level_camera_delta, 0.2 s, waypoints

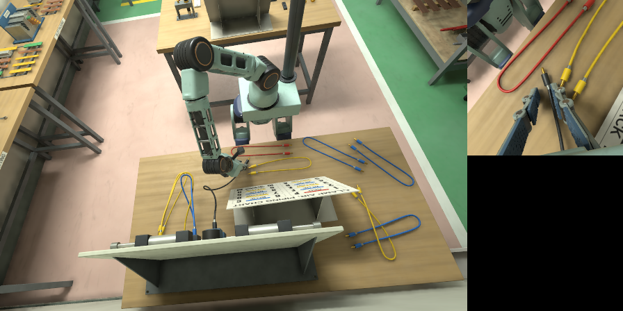R -66 943 427, 28 88 38, 81 0 -59, 26. Base. Camera 967, -10 89 45, 99 11 0

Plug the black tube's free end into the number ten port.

R514505499501500499499 B500500500
